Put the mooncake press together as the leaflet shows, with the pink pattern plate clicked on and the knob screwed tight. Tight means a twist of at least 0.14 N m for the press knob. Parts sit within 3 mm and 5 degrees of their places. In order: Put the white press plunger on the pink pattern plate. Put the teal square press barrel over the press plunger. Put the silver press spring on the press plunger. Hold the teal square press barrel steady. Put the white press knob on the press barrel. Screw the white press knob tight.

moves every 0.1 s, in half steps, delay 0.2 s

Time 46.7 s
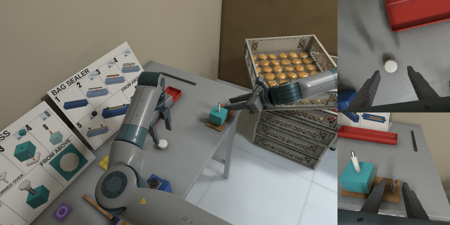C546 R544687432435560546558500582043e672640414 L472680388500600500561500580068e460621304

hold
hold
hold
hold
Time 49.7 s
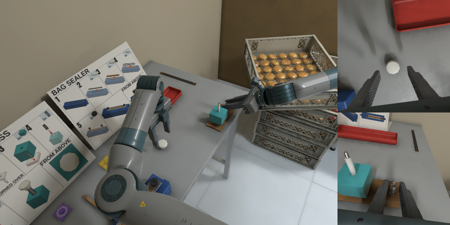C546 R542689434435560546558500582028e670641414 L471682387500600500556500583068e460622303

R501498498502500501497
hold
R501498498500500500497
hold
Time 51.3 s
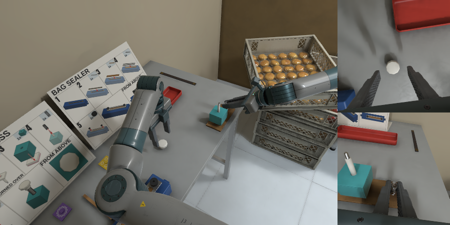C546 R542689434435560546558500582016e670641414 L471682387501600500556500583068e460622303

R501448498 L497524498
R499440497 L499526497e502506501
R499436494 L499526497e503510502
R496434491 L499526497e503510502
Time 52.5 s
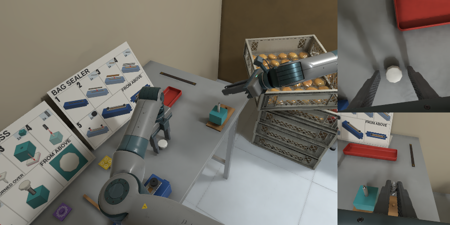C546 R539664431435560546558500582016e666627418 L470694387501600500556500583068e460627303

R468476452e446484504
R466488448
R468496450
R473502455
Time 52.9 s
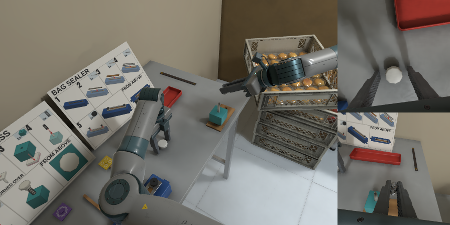C546 R535657425435560546558500582016e660623419 L470694387501600500556500583068e460628303

R478506463
R487510475
R494510487
hold
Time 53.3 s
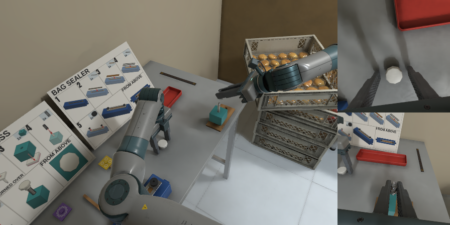C546 R531657418435560546558500582016e653623419 L470694387501600500556500583068e460628303

hold
hold
hold
R501502498
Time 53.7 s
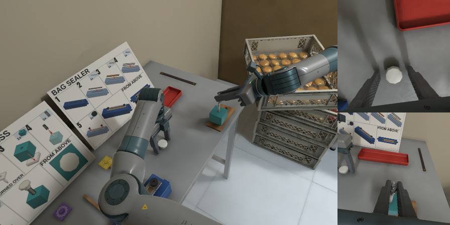C546 R530659416435560546558500582016e651624419 L470694387501600500556500583068e460628303

R500504500
R500508500
R500510500
R501512498
R501512498
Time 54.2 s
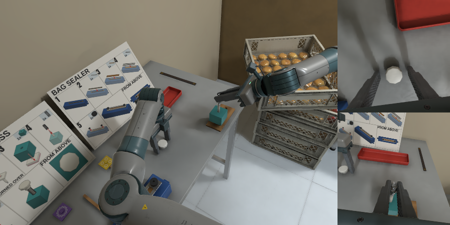C546 R529660417435560546558500582016e651625418 L470694387501600500556500583068e460628303

R501512498
R501510498
hold
R501502498
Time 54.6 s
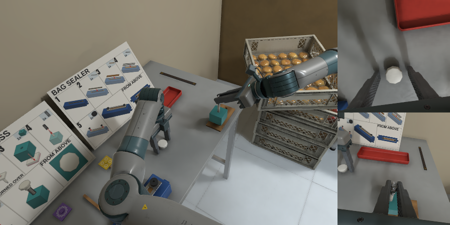C546 R529662417435560546558500582016e651626418 L470694387501600500556500583068e460628303

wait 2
R501500498
R501502498
R501504498
R501506498
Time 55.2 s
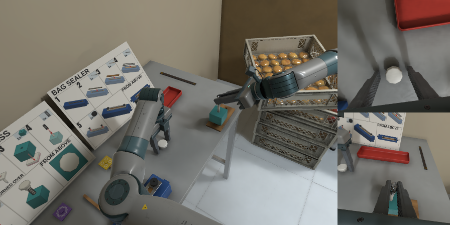C546 R529663417435560546558500582016e651627418 L470694387501600500556500583068e460628303

R503508499
R503510499
R503512499
R500516500
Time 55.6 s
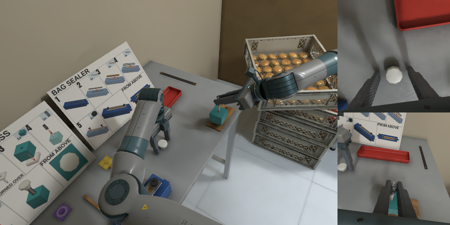C546 R529664417435560546558500582016e651628418 L470694387501600500556500583068e460628303

R501518498
R501522498
R502522497
R501522498
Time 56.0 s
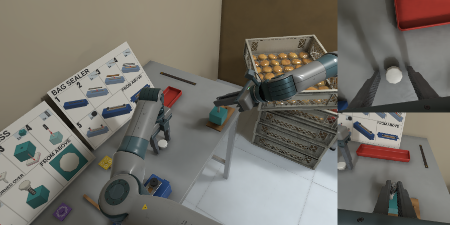C546 R529667417435560546558500582016e652629418 L470694387501600500556500583068e460628303

R501522498
R502522497
R504518498
R504512498
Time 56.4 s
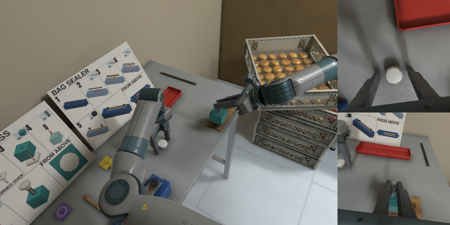C546 R529671417435560546558500582016e652632417 L470694387501600500556500583068e460628303

R503508499
hold
R501502498
hold
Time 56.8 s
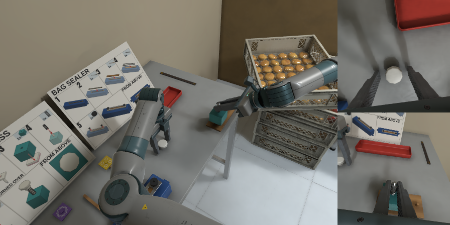C546 R529673417435560546558500582016e652634417 L470694387501600500556500583068e460628303

hold
hold
R501498498500500500540
R501498498500500500540
R501498498500500500540
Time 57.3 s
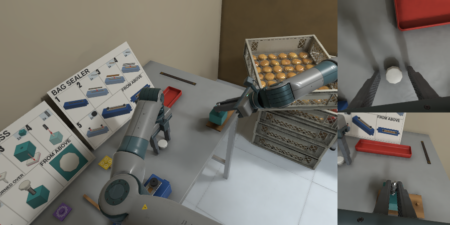C546 R529674417435560546558500582016e652634417 L470694387501600500556500583068e460628303

R501498498500500500521
hold
hold
hold
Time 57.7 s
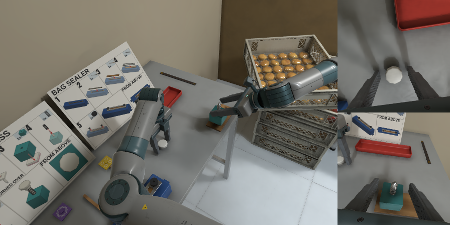C546 R529674417435560546558500582077e652634417 L470694387501600500556500583068e460628303

hold
R501504498
R501512498
R501522498
R501528498
R500532500
R500532500
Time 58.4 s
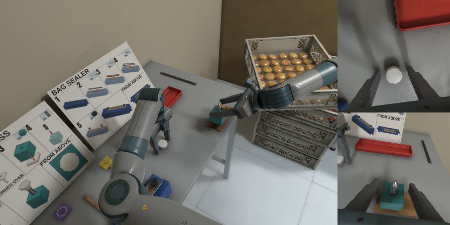C546 R529676417435560546558500582077e652635417 L470694387501600500556500583068e460628303

R500528500
R501524498
hold
hold
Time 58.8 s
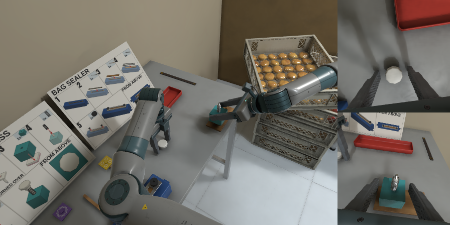C546 R529681417435560546558500582077e652639416 L470694387501600500556500583068e460628303

hold
hold
R502498501500500500492
hold
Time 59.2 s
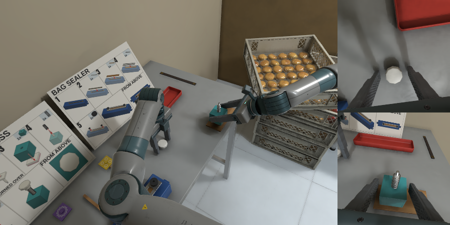C546 R529683417435560546558500582077e652640416 L470694387501600500556500583068e460628303

R503498499500500500492
R501498498
R501498498502500501492
hold
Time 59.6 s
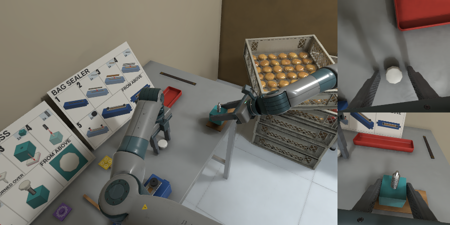C546 R529683417435560546558500582061e652640416 L470694387501600500556500583068e460628303

R501498498500500500492
hold
hold
hold
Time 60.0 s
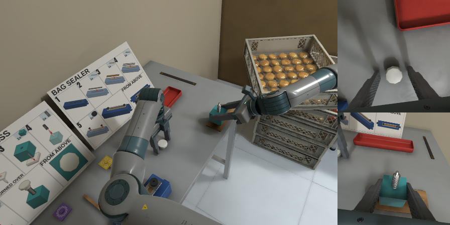C546 R529683417435560546558500582057e652640416 L470694387501600500556500583068e460628303

L504496498
L504496498500498500497
hold
L504498498500498500497
hold
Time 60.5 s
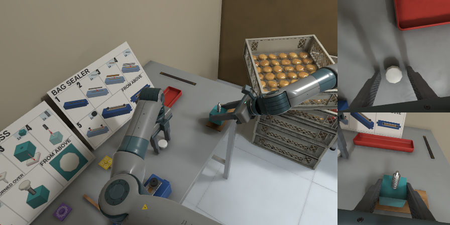C546 R529683417435560546558500582057e652640416 L471694387501600500556500583065e460628303

L501498498502500501497
L501498498
L501498498500500500497
hold
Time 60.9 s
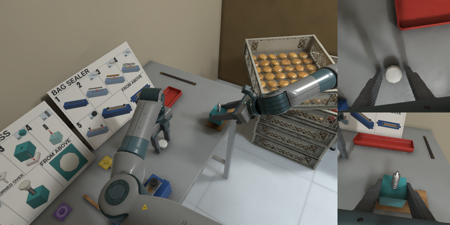C546 R529683417435560546558500582057e652640416 L471694387500600500556500583059e460628303

L501498498500500500497
hold
L501496498500500500497
hold
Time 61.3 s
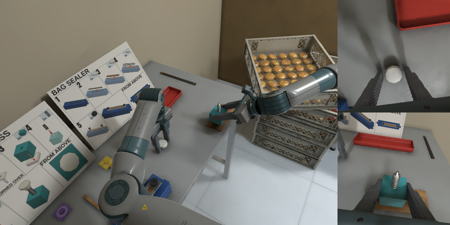C546 R529683417435560546558500582057e652640416 L471694387500600500556500583053e460628302

L503498499499500502497
L503498499
L501498498500500500497
hold
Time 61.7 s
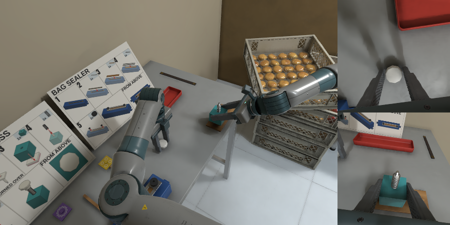C546 R529683417435560546558500582057e652640416 L471694387500600500556500583047e460628303

L501498498500500500497
hold
L503498499500500500497
hold
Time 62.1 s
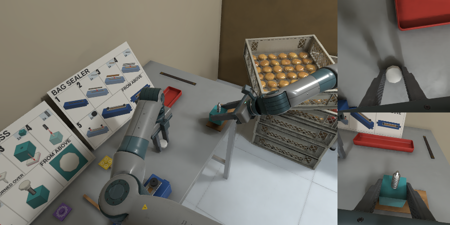C546 R529683417435560546558500582057e652640416 L471694387500600500556500583042e460628303

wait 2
L502496497
L502492497
L502484497
L501476498
L501466498
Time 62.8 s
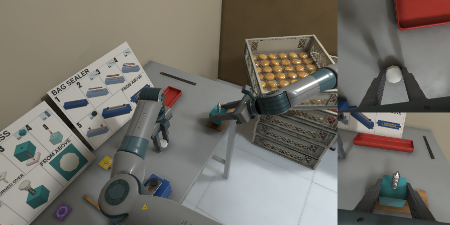C546 R529683417435560546558500582057e652640416 L471694387500600500556500583041e460628303

L501458498
L503448499500492500500
L509440501500484500500
L519436507500474500500
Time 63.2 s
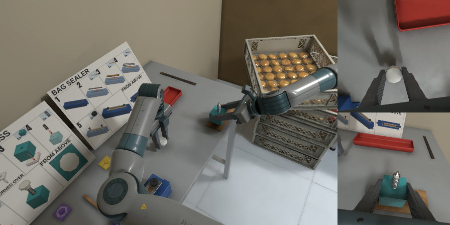C546 R529683417435560546558500582057e652640416 L471689387500600500555500583041e460626303

L532436513500468500500e512466526
L542438519499464502500
L549442523499462502500
L555448525500462500500
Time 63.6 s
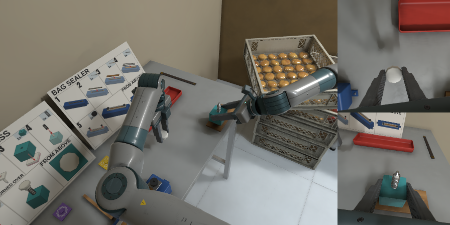C546 R529683417435560546558500582057e652640416 L474679389501600500543500590041e460622304

L558450524500462500500
L561454523500464500500
L561454523500464500500
L561456526500464500500
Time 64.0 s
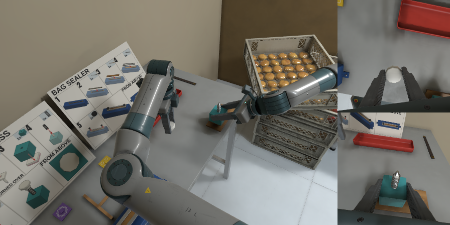C546 R529683417435560546558500582057e652640416 L482671393500600500523500597041e463617310

L561456526500462500500
L561456526500462500500
Re498502499 L561456526500462500500e534462540
L563456527500462500500e535452535
